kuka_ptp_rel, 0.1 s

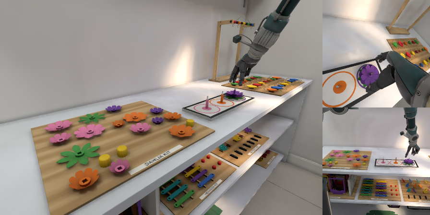R joints 29 102 -92 79 -8 -1 155, 261 -698 95, 14 16 -98, 51 -86 -7, 92, tips 15 -6 125, 24 101 125, 6 101 125, -9 40 66, -22 39 60. Torso joints 785. Base. Camera 100 158 261, 54 -77 -35, -82 -57 -2

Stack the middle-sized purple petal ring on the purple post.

PTP_REL {A1 -0.88, A2 0.03, A3 0.79, A4 0.28, A5 0.13, A6 -0.25, A7 0.05}
GRIP(83.9)
SET_thumb({thumb_x 0.1, thumb_y 2.0, thumb_z 0.0})
SET_index({index_x 0.0, index_y -2.5, index_z 0.0})
SET_middle({middle_x 0.5, middle_y -2.1, middle_z 0.0})
